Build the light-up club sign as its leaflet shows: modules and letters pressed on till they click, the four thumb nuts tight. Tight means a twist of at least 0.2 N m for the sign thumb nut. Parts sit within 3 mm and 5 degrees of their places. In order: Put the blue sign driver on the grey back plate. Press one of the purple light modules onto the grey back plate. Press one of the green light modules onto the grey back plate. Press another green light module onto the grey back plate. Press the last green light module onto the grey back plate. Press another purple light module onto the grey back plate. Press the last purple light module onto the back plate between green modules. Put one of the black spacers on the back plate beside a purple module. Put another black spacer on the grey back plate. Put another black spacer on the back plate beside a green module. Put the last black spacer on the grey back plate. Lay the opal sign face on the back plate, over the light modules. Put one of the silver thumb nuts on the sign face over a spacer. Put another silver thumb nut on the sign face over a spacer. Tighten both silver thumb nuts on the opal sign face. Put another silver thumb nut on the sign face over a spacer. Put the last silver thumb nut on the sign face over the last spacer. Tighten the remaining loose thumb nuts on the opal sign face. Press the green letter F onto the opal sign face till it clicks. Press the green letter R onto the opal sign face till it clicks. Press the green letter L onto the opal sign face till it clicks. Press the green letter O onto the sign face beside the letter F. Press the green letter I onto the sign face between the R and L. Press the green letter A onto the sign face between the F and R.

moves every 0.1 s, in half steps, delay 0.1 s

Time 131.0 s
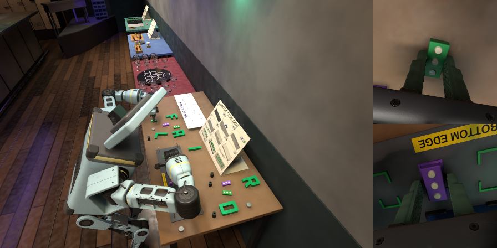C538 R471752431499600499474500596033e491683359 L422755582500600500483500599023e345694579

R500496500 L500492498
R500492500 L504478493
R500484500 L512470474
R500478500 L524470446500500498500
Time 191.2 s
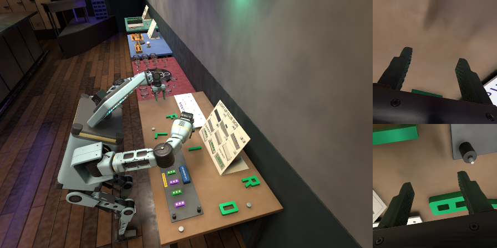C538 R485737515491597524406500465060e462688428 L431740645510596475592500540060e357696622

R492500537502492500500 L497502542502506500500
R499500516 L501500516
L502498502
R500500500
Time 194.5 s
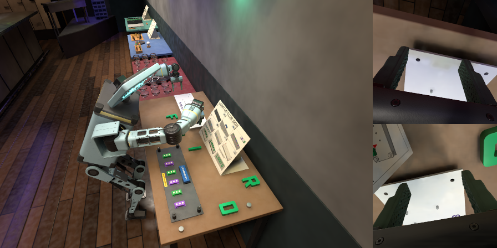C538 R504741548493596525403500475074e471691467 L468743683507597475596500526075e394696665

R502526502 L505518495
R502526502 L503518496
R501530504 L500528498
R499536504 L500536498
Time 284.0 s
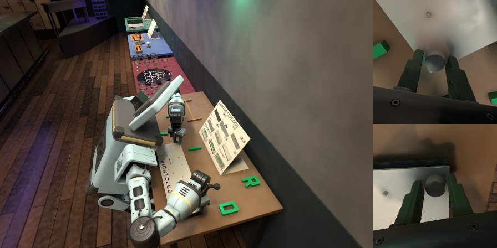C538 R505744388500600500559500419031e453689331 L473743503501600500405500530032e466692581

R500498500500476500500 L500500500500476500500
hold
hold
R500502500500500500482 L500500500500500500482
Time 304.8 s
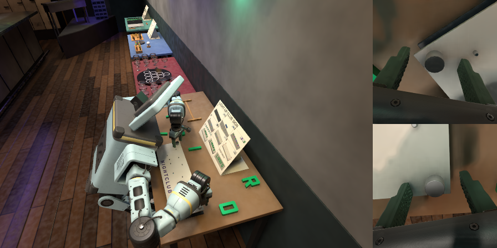C538 R505744388500600500592500539065e453689331 L473744503500600500449500414065e466700580

R500486500 L500474502
R504474503 L499464516500490500500
R509464504500498500500 L498462540500470500500
R520464512500492500500 L494468556502450500500
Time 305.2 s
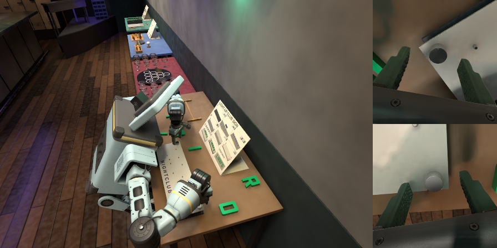C538 R506739388500600500592500540065e454689331 L473737507501600500458500409065e464696583

R534472521500486500500 L494480556500436500500
R546482526500478500500 L493490552500428500500
R549490529500472500500 L493494552500426502500e454488544
R549492529498470500500 L493494556502426502500e449484547
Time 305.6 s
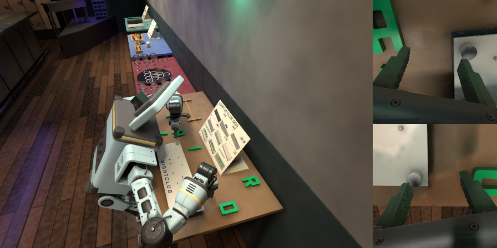C538 R516734394500600500583500556065e467698335 L471734521500600500517499401065e454693594

R549492529498470500500 L490494557502426500500
R549494531500470500500 L490496559500426500500
R549496529500470500500 L490496559500426500500
R549498529500472500500e546510534 L488498559500426500500
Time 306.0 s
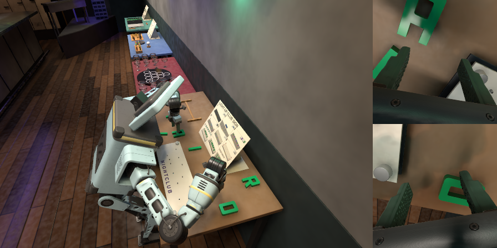C538 R527733400500600500568500573065e480705344 L469733534501600500567499426065e441692603

R549498529500474500500e544490534 L488498559500426500500
R549498529500474498500e539484530 L487498561500426502500
R549500531500472498500e540486535 L485500562502426502500
R551500529500472500500e538486534 L485500562502426500500
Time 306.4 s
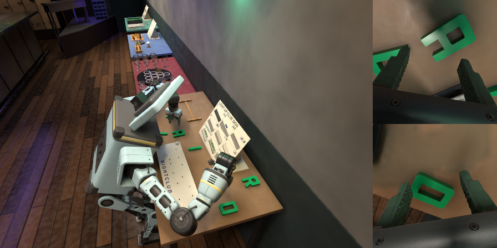C538 R537732406500600500554500584065e489703351 L466732546500600500594500467065e427692611

R551500529500474500500e534486534 L485500560500426500500
R549500529500474498500e533492536 L483502560500426500500
R549502529500474498500e535494540 L482504559500428502500
R549504529500474500500e529488537 L482502559500426502500
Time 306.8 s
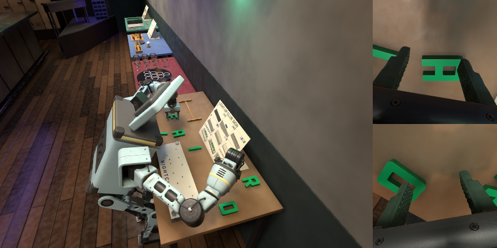C538 R548733412499600500535500594065e497701359 L463733559500600499597500523065e411693615

R549502529500474498500e529486539 L483502560502426500500
R549504529498472498500e530492543 L482506558502426500500
R549504529500472500500 L480506555500426500500
R549504529500472500500 L480504555500426500500
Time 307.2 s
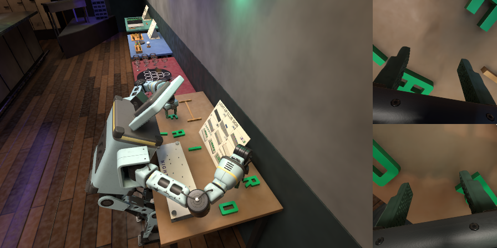C538 R559733418499600500515500599065e504699369 L459734572501600500569500572065e396693616

R549506529500472498500 L481506553500428500500
R547510528500470498500 L481508551500428500500
R547512528500470500500 L482510549500426500500
R547514528500468500500 L482512545500426502500
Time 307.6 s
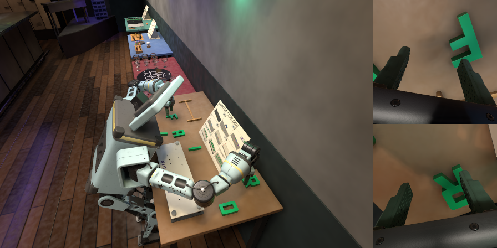C538 R569735425499600500492499600065e510698380 L455735583501600500520500598065e385694615

R547518528500464498500 L483512543500426502500
R538522522500470498500 L484516538502434500500
R524528513498484498500 L485522532502448500500
R511528504 L492526521500466500500
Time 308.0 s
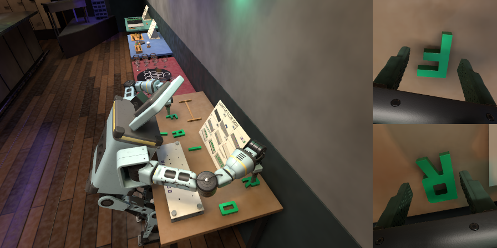C538 R577740430500600500472500596065e513699390 L451739592500600500471500596065e377694613

R504522501500500500500 L496526509
R500514500 L500520502500498500500
L500512500
R500502500
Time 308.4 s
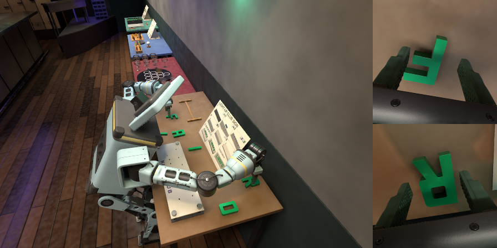C538 R578743430500600500472500596065e513701391 L451744593500600500465500594065e376695613

hold
hold
R500500500500500500516 L500500500500500500504
hold
hold
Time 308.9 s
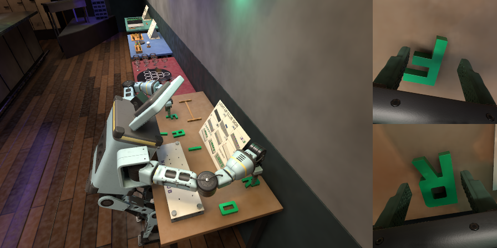C538 R578744430500600500472500596081e513701391 L451744593500600500465500594069e376695613

hold
R512512502 L512512500
R535530507500502500500 L535532501
R539542508 L538542502
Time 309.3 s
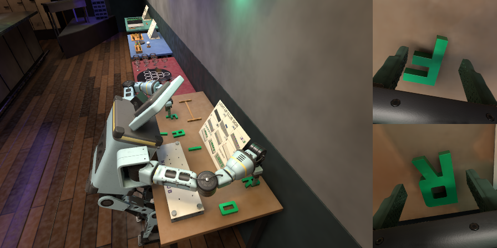C538 R581746430500600500473500596081e514701395 L454747593500600500465500594069e380695614

R521542506 L520540502
R504532501 L502532500
R498522500 L498522500
R500514500 L500514500
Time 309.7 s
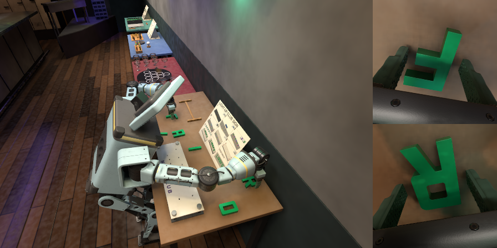C538 R584754431500600500473500596081e514704399 L457754593500600500465500594069e382696614

hold
hold
hold
hold
hold
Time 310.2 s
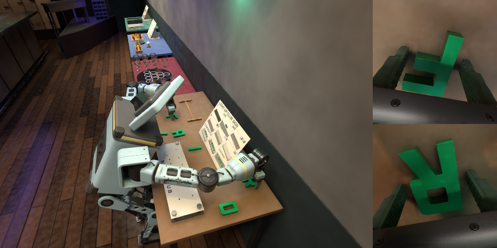C538 R584755431500600500473500596081e514704399 L457755593500600500465500594069e382696614

R500500500500500500460 L500500500500500500460
R500500500500500500460 L500500500500500500460
R500500500500500500460 L500500500500500500460
R500500500500500500460 L500500500500500500460
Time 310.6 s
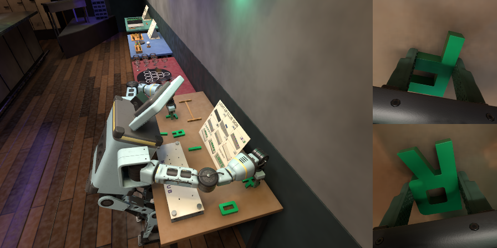C538 R584755431500600500473500596058e514704399 L457755593500600500465500594046e382696614

R500500500500500500490 L500500500500500500490
R500500500500500500490 L500500500500500500490
R500498500500500500490 L500492498500500500490
R500496500 L503476495
R500492500 L513464476
R500488500e500488498 L527464450
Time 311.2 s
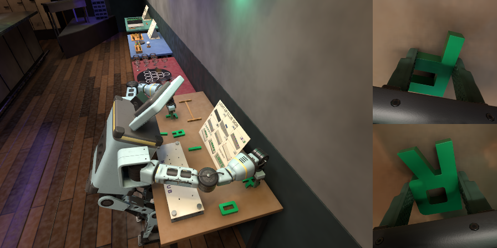C538 R584754431500600500473500596058e514704399 L458750591501600500465500594046e384696615

R500488500 L537470430e572498509
R500486498 L544474417500502500500e587494506
R500486500 L547478412e598494500
R500484500 L548480408e606498493
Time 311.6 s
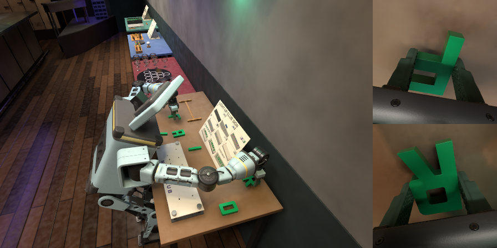C538 R584751431500600500473500596058e514702399 L466745576500600500466500594046e402696616

R500484500 L549482410498502500500e607496485
R500484500 L547484410e607490475
R500486500 L547486410500502500500e607488469
R500484500 L549488410
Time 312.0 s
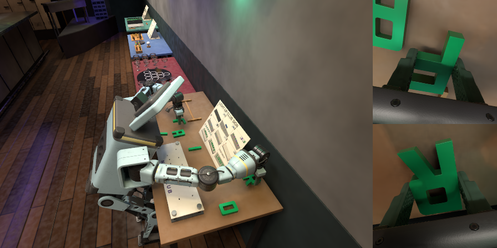C538 R584748431500600500473500596058e514700399 L476741556500600500467500594046e426694611

R498488500 L547490410500502500500
R500482500 L547486410
R500484500 L548488408498502498500
R500484500 L549490410498502498500e582490437
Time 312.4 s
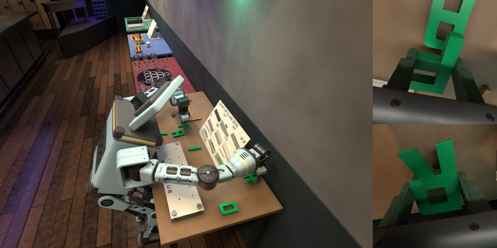C538 R584744431500600500473500596058e515699399 L488738533500600500468500595046e448693599

R500484500 L549492410498502500500e578486430
R500486500 L547492410500502500500
R500486500 L547492410500502498500
R500486500 L547494410498502498500
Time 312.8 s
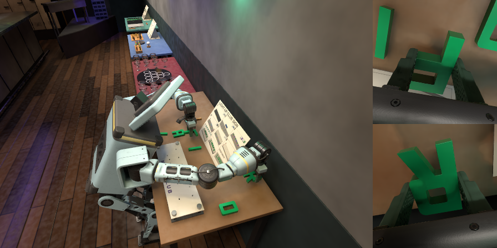C538 R584741431500600500473500596058e515697399 L497737516500600500469500595046e464690582

R500484500 L549494410498502500500
R500484500 L549494410500502500500e550490408
R500484500 L550494408500502498500e542486407
R500486500 L548496408498502498500e533490409
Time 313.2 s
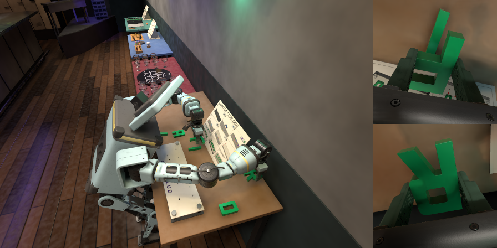C538 R584738431500600500473500596058e515696400 L508736495500600500470500596046e475689562

R500486500 L543496419498502498500
R500492500 L533500439
R500492500 L522498464
R500496502
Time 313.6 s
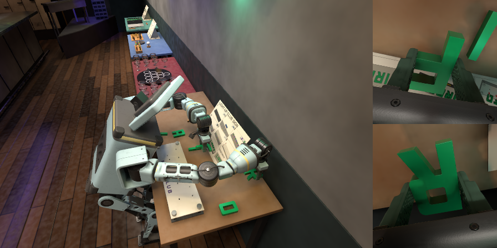C538 R584736431500600500473500596058e515694400 L516735479500600500471500596046e480688547

L502500498
hold
L500500500500502500500
hold
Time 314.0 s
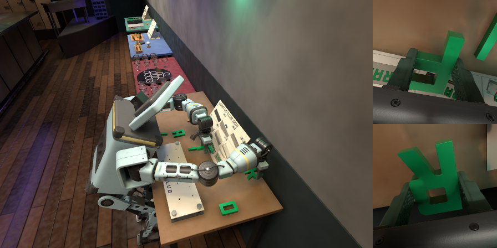C538 R584736431500600500473500596058e515694400 L517735478501600499472501596046e480688547

hold
B499499500
B494495500
B488489500
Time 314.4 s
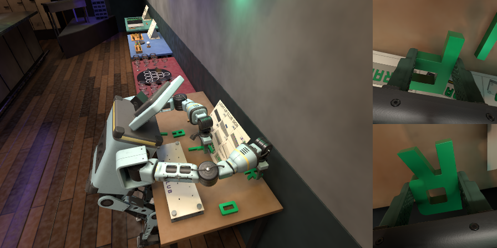C538 R584736430500600500473500596058e514694399 L516735478501600499472501596046e479688546

B481483500
B476477500
B471473499
B468470499
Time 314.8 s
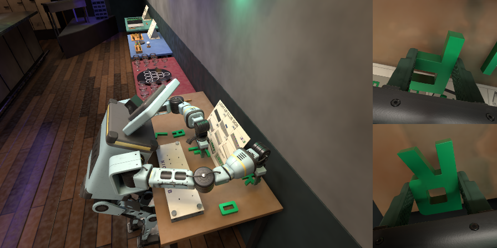C538 R575736416500600500473500596058e507694387 L508735464501600499472501596046e472688534

B465467500
B463465500
B462465499
B462466499
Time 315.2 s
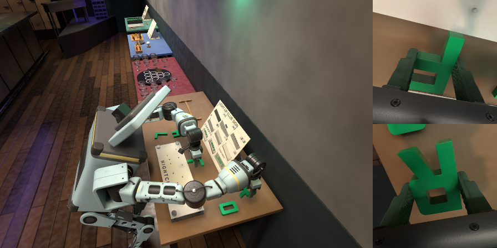C538 R565736399500600500473500596058e495694368 L497735446501600500473501596046e461688515

B464467500
B467469500
B470472500
L502500502 B474476499
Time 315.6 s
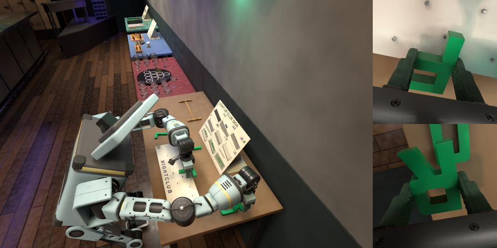C538 R553736379500600500473500596058e485694351 L486735427501600500473501596046e450688497

B480481499
B486487500
B492493500
hold
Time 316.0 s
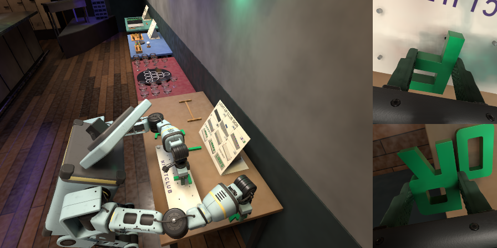C538 R549736373500600500473500596058e480694343 L482735421501600500473501596046e445688490

hold
L500520500501500494500
L496536497502500488500
L497530495
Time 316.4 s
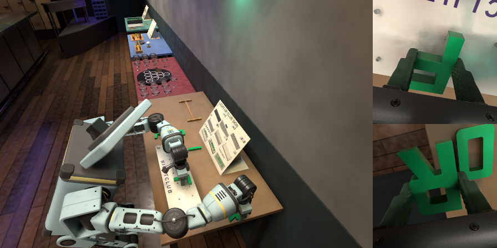C538 R549736373500600500473500596058e480694343 L482740421506600501473501596046e445690491

L498516498
L500510500500500500500
L500510500
L500510500
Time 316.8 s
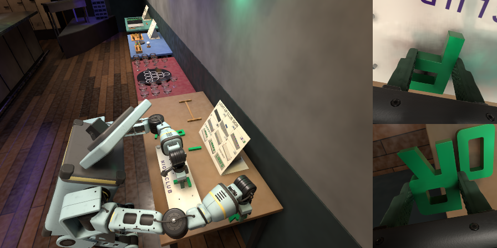C538 R549736373500600500473500596058e480694343 L482742421506600501473501596046e445691491

L500512500
L500516500
L500518500
L498520500
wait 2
L500508502
L502500502
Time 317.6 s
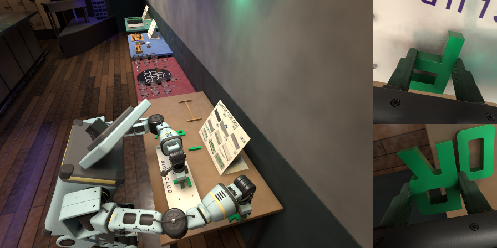C538 R549736373500600500473500596058e480694343 L482742421507600500473501596046e445691491

L500498502
L498498500
L498498498
hold
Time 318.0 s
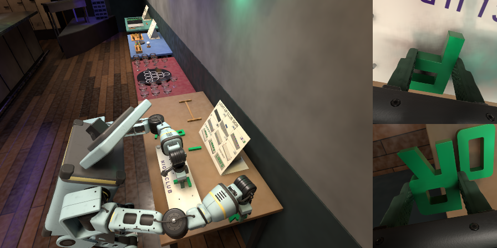C538 R549736373500600500473500596058e480694343 L482742421506600501473501596046e445691491

hold
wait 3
L500498498
hold
hold
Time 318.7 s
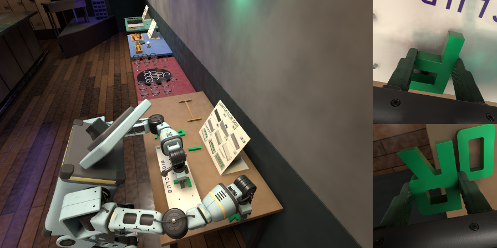C538 R549736373500600500473500596058e480694343 L482741421506600501473501596046e445691490

hold
L498502500
L496502499
L498502500
L500504500
L500512500
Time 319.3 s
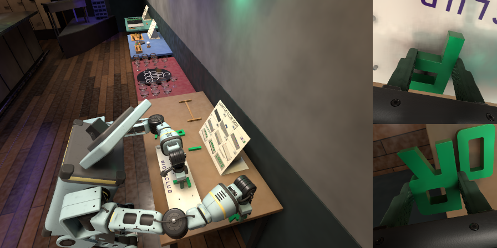C538 R549736373500600500473500596058e480694343 L481742420506600501473501596046e445691490

L500516500
L498512500
hold
hold
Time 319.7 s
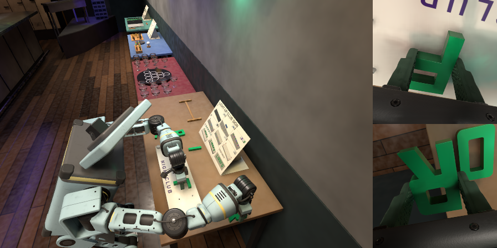C538 R549736373500600500473500596058e480694343 L481744420507600502473500596046e445692490

hold
L498502500
L498498500
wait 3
L498498502500500502515
L498498502500500502510
hold
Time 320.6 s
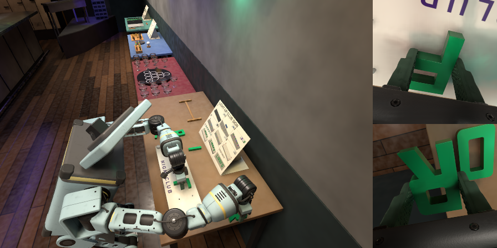C538 R549736373500600500473500596058e480694343 L481743420507600502473500596053e445692490

L500500500
R495500505 L500492500
R485500515 L500474498
R471498531 L495462515e494474517
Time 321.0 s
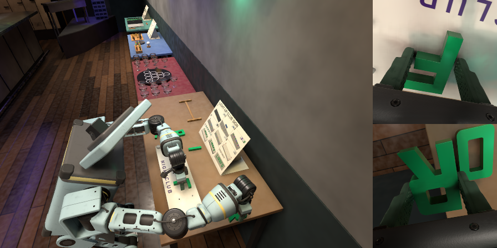C538 R548736374500600500473500596058e480695342 L481742420506600501473500596056e445691490

R458496544 L480462545500502500500e488476547
R450496555 L471470572500504502500e478484577
R444496562 L464480586500506502500
R441494565 L460486594500506502500
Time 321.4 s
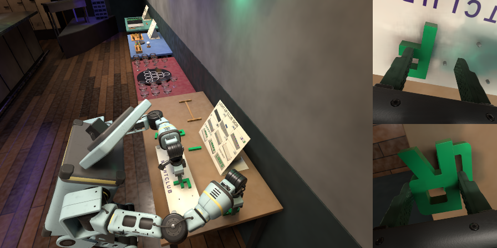C538 R537735386500600500473500596058e479697339 L476734434506600501475501597056e441687504

R440496563 L460492596500506502500
R440492563 L460494596500508502500
R442492564e504484511 L460496596500508502500e444500584
R441492565e503480515 L459498598502506502500
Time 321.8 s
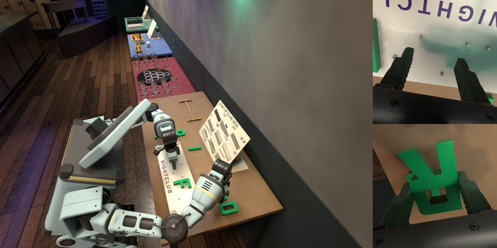C538 R526734399500600500473500596058e479697341 L468733453505600500480501598056e430688525

R440490563e503492523 L459498598502506502500
R442490564e503490527 L460496596500506502500
R442494564e504478531 L460500596499506504500
R441494565e503482535 L460502596501506504500
